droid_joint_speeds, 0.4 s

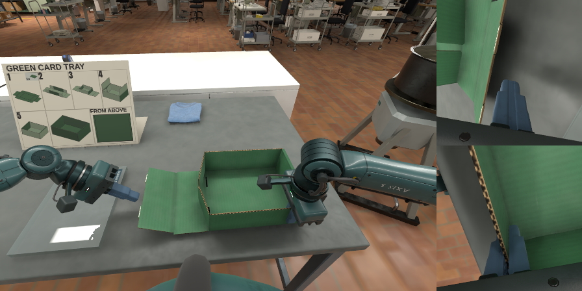R joints 57 58 -71 130 -112 93 -22, 341 -210 42, 4 -1 -100, 100 1 4, 2. L joints 71 64 -90 101 122 -51 18, 435 187 50, 1 -71 -71, 0 71 -71, 0. Torso joints 378. Base. Head -6 41. Camera 113 -8 494, 75 -7 -66, -10 -100 0

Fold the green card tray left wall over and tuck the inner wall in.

[-0.02, -0.01, -0.03, 0.03, -0.11, 0.00, 0.04, 1.00, 0.00, -0.23, -0.04, 0.06, -0.21, 0.18, 0.31, 1.00, 0.000, 0.000, 0.000, 0.000, 0.00, 0.00]
